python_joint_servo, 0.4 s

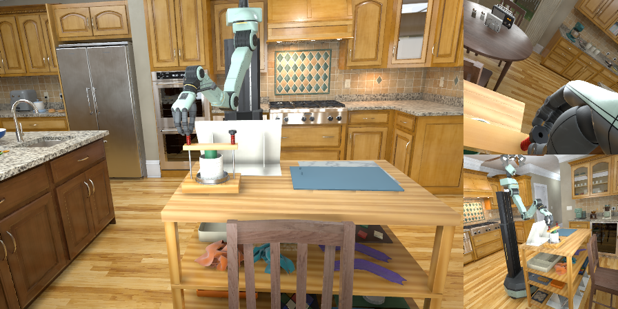R joints 32 32 91 2 -86 -2, 672 -332 257, 0 1 -100, 88 -48 0, 24, tips 19 35 148, 31 78 150, 8 79 149, -14 51 68. Torso joints 842. Base. Camera 1943 -246 496, -96 7 -27, 9 100 -3
arm.servo_j([0.552, 0.565, 1.580, 0.039, -1.503, -0.042])
arm.gripper.move(0.024)
arm.move_thumb(0.019, 0.035, 0.148)
arm.move_index(0.031, 0.078, 0.150)
arm.move_middle(0.008, 0.079, 0.149)
arm.move_ring(-0.014, 0.051, 0.068)
torso.move(0.842)
base.move(0.000, 0.000, 0.000)

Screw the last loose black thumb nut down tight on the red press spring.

arm.servo_j([0.413, 0.598, 1.519, -0.403, -1.594, 0.588])
arm.gripper.move(0.009)
arm.move_thumb(0.022, 0.053, 0.143)
arm.move_index(0.029, 0.070, 0.147)
arm.move_middle(0.007, 0.069, 0.146)
